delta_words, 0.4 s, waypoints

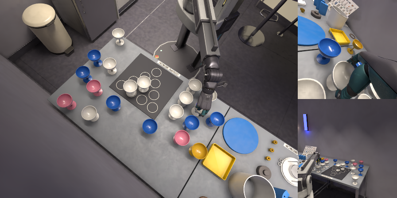R 369 878 272, 0 100 0, -12 0 -99, 82, tips 15 -2 122, 24 97 121, 6 94 123, -8 31 76, -17 31 68. Base. Camera 981, 5 94 34, 100 -5 0

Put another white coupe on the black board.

R left 2 up 71 cw 6 close 15t500510501i500496502m500497500r500499494l502499494
